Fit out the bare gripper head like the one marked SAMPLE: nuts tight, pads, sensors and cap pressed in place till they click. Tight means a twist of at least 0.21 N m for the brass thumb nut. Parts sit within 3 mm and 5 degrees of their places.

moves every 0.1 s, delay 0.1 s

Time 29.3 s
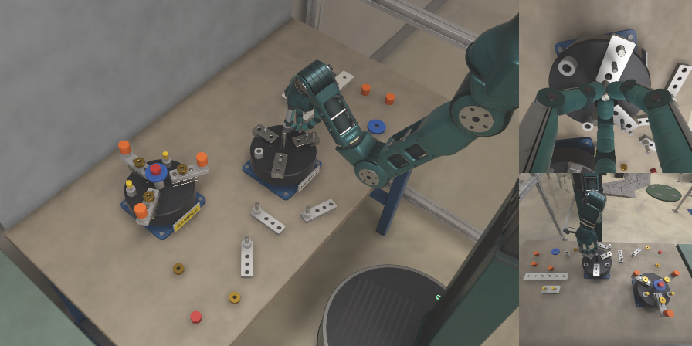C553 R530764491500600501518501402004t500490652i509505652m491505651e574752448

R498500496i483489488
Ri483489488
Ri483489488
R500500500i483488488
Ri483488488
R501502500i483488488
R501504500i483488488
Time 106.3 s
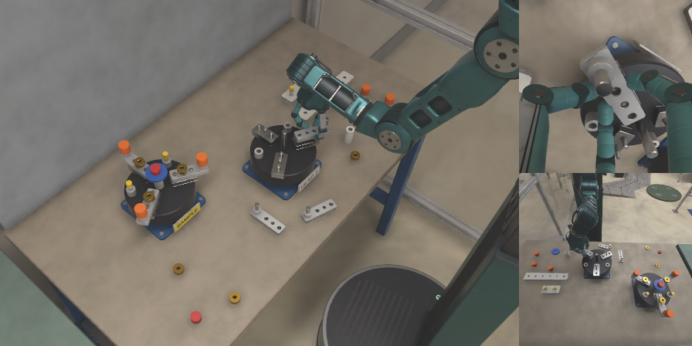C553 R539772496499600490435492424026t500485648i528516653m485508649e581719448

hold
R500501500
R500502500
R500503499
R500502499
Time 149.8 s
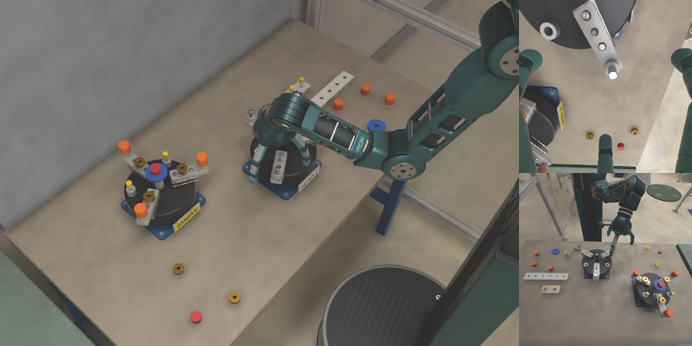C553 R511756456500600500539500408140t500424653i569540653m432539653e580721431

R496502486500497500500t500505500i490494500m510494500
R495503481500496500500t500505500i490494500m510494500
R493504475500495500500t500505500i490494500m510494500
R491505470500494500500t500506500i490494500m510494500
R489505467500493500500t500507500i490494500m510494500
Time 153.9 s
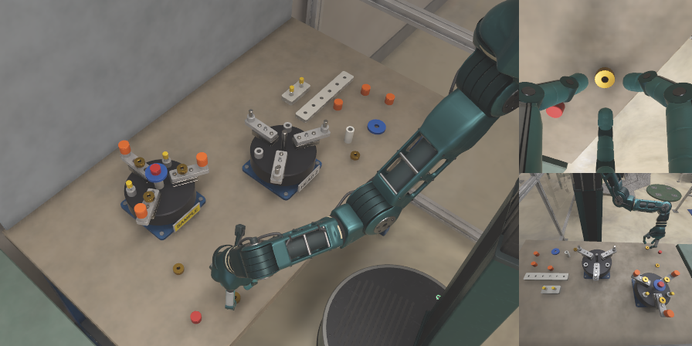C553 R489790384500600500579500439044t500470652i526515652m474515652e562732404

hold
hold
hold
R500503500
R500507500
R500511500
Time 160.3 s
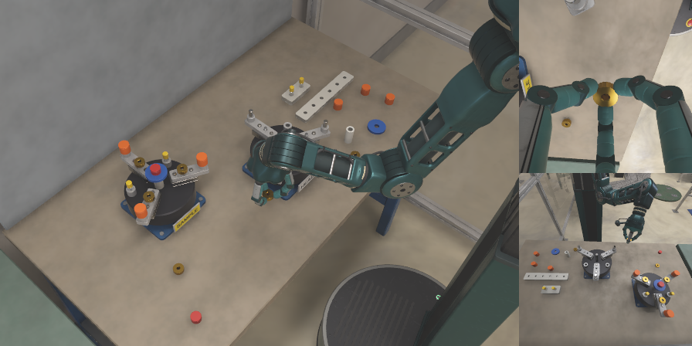C553 R509761435500600499544499410022t500482653i516509652m482510652e577728424

R510495535501510500500t500512495i488493494m514490493
R510494535501510499500t500510496i490495495m511491494
R510494535500510499500m511491494
R509495535500510500500m511491494
R509497536501510500500m511491494
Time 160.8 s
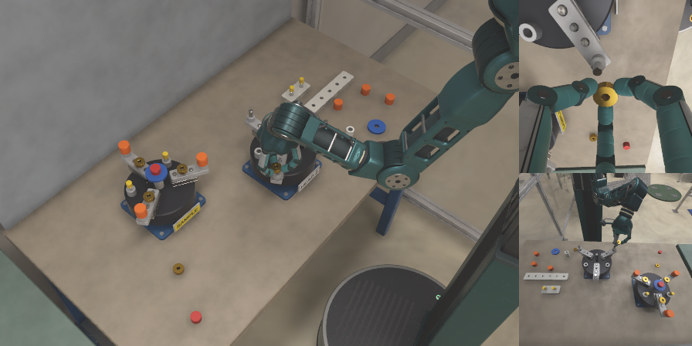C553 R514758453500600499527499404022t500481653i517510652m482510652e578728430

R507498534501509500500m511491494
R505500530500508500500m511491494
R503503522500506500500m511490494
R501507514501504500500m511490494
R500509507m511490494
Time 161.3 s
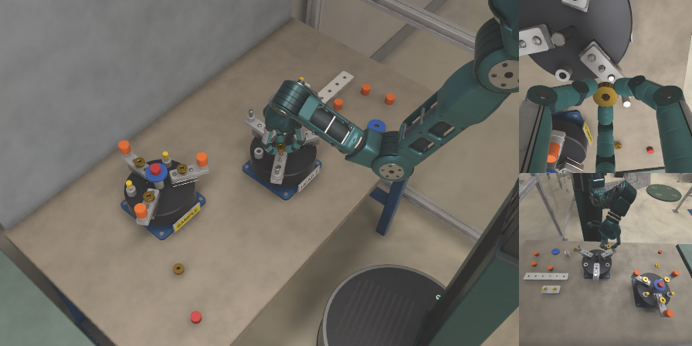C553 R517758469500600499513499401022t500481653i517510652m482510652e577728435

R500508502m511490494
R500506499m511490494
Rm511490494
Rm511490494
Rm511490494
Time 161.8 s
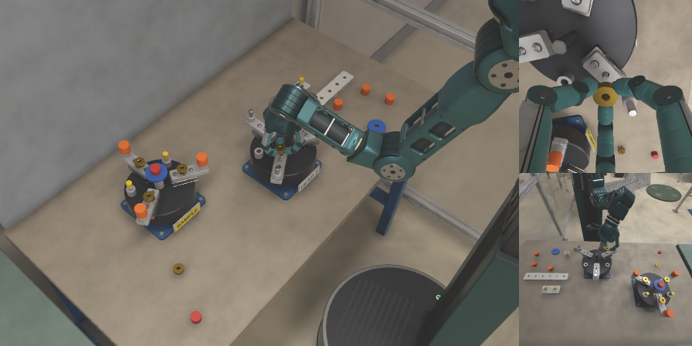C553 R517761469500600500512500401022t500481653i517510652m482510652e578728436

Rt499511495m511490494
R500501500m511490494
R500503500i491495496m511490494
R501504500m511490494
R501505500m511490494
R500506500m511490494
R500506501m511490494
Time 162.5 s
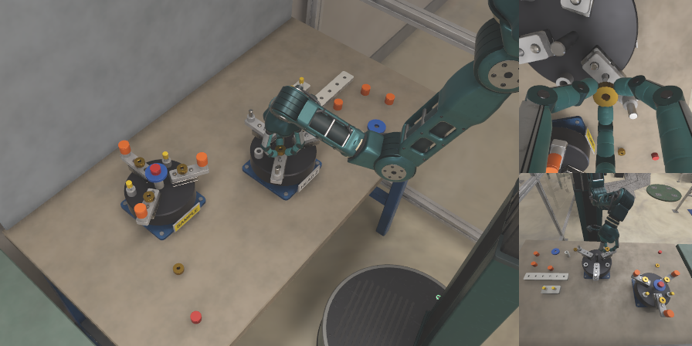C553 R517763470500600500513500401022t500481653i517510652m482510652e579728435

R500506501m511490494
R501506500m511490494
R501506500m511490493
R500505500m511490493
R500504500m511490494
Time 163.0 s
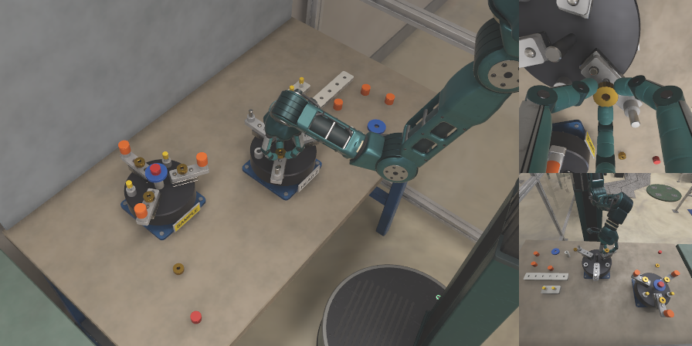C553 R517766470500600500512500401022t500481653i517510652m482510652e580729435

Rm511490494
R500501500m511490494
Rm511490494
R500501500m511490494
Rm511490494
R500501500t499511495m511490494
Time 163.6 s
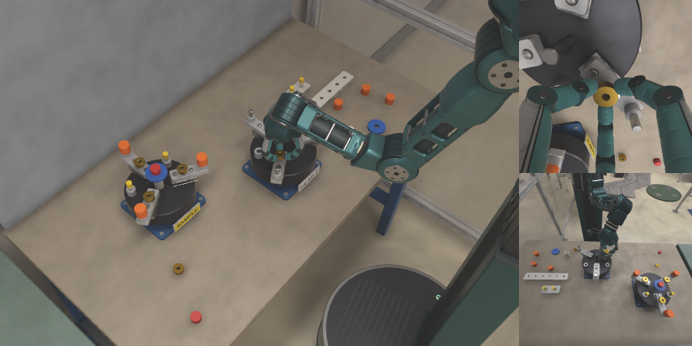C553 R517768470500600500512500401022t500481653i517510652m482510652e580729435

R500501500t499511495m511490494
Rt499511495m511490494
R501501500m511490494
Rm511490494
R500501500t499511495m511490494
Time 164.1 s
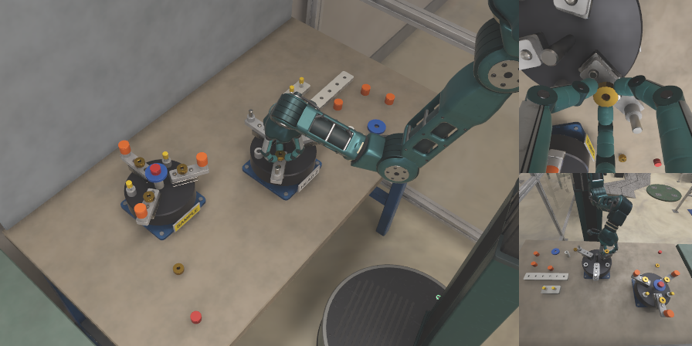C553 R517768470500600500512500401022t500482653i517510652m482510652e580729435

R500502500t499511495m511490494
R500502500m511490494
R500502499t499511495m511490494
Rt499511495m512489494
R500499500m512489494
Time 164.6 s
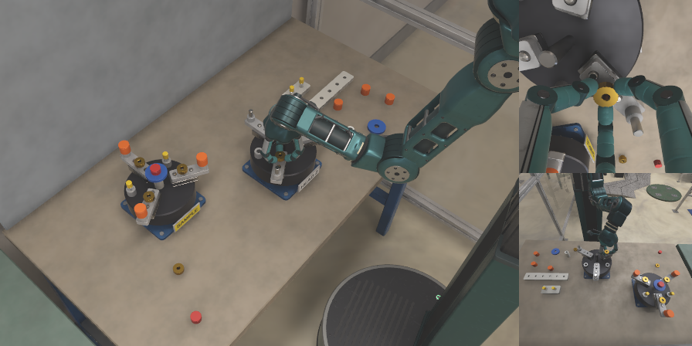C553 R517769470500600500512500401022t500482652i517510652m482510652e580729435

Rm512489493
Rt499510495m512489493
Rt499510495i491495495m512489493
Rt499510495m512489493
Rt499511495m512489493
Rt500508497m511494495
Ri492495496m510494495
Rt500507497i493496497m509495496
Rt500507497m508495496
Rt500506497i494496497
Rt500506498m508496497
hold
Ri494497498
Rm507496497
hold
hold
Ri495497497
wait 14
Rt500503499i497498499m504498499
Rt500501500i499500500m501500500
Rt500499500i501501500m499500500
Rt500498500i502501500m499501500
Rt500498500m498501500
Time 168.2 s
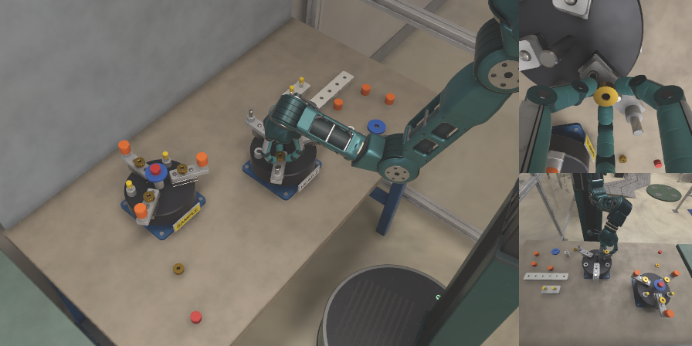C553 R517769470500600500512500401026t500480653i518511653m480511653e580729435

Rt500497500i503501500m498501500
Rt500497500i501501500
Rm499500499
Rt500499499m500500499
hold
hold
Ri501500500
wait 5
R500500500500495500500
R500500500500486500500
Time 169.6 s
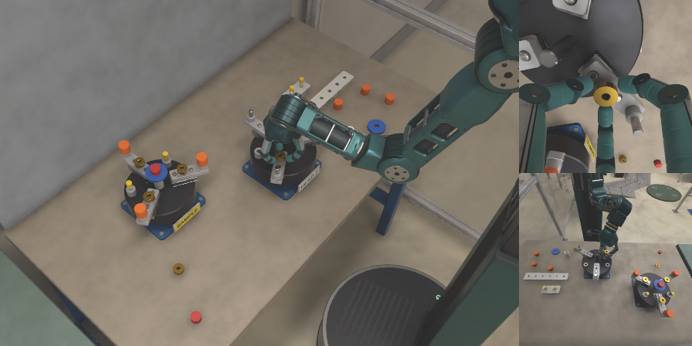C553 R517769470500600500512500401032t500476652i521512653m479512652e580729435

R500500500500479500500
R501500500500476500500
R501500500500476500500
R501500500500476501500
R500500500500482501500
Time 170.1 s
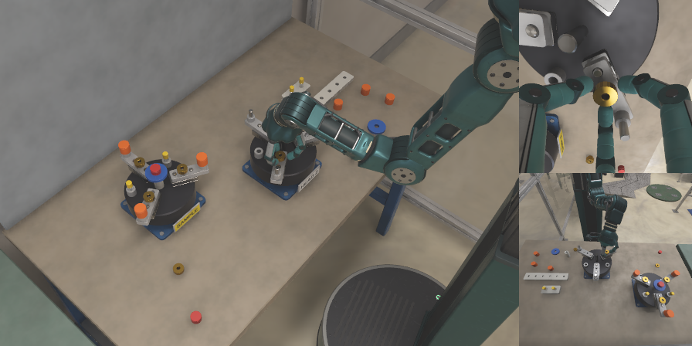C553 R517769470500600500546500411032t500476652i521512653m479512652e585730435

R500500500500491500500
hold
hold
R499500500
hold
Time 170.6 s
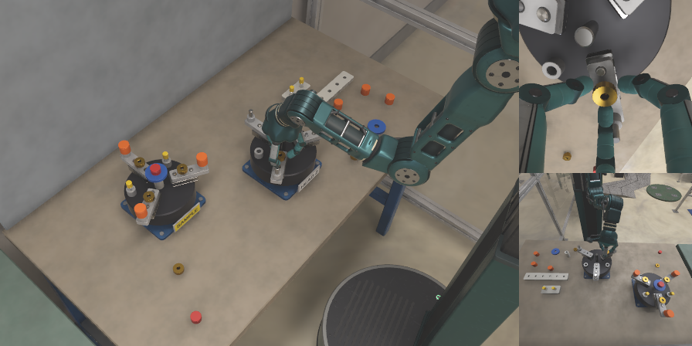C553 R517769470500600500560500420032t500476652i521512653m479512652e587731435

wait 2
Rt500504500i496497500m504498500
hold
Rt500504500i495497500m504498500
Rt500504500i495497500m501500500
Rt500502499i496498498m504498498
Rt500505497i492496495m508495496
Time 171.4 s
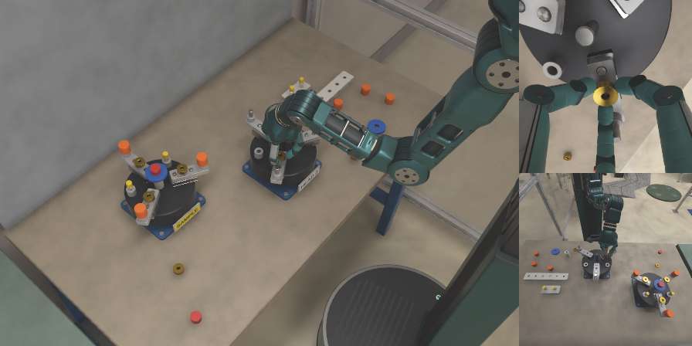C553 R517769470500600500560500420025t500480653i518510654m481511653e587731435

Rt500504498i494497496m506496497
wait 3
Rm506496497
Ri494496497
Rt500504498
Ri493496497
Rm507496497
hold
Rt500505498
hold
hold
Ri492496497
Rm508496497
Ri492495496
hold
hold
R500500501500503500500
R500500501500509500500
R500500500500514500500
